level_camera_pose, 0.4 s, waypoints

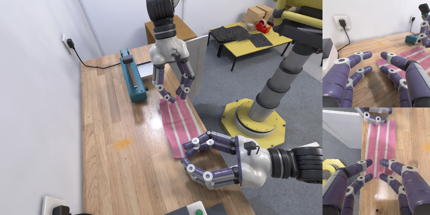R 17 537 478, 11 90 -41, -94 -3 -33, 23, tips 29 -24 235, 29 24 235, -29 24 235, -29 -24 234. L 54 563 200, -95 24 18, 19 4 98, 28, tips 29 27 234, 29 -27 235, -29 -27 235, -29 27 235. Camera 1469, -7 79 60, 100 8 0
R504634370511590459406497467023t500500500i500500500m500500500r500500500 L514641300405524518519504598028t500500500i500500500m500500500r500500500

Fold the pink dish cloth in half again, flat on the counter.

R506635370511591459406497467023 L514641300405524518519505598028r500501500
